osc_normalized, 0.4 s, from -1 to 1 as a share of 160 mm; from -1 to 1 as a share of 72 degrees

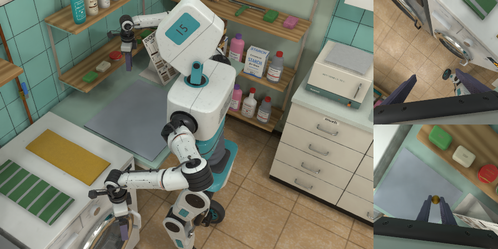R 534 -255 1039, 1 0 -100, 34 -94 1, 26. L 149 518 947, 0 0 -100, 64 -77 -1, 128. Base. Camera -324 1156 2254, 24 -67 -71, -92 -39 5

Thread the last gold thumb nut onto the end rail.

[-0.181, -0.053, 0.455, -0.004, 0.002, 0.106, 1.00, 0.000, 0.000, 0.000, 0.000, 0.000, 0.000, -1.00, 0.000, 0.000, 0.000]
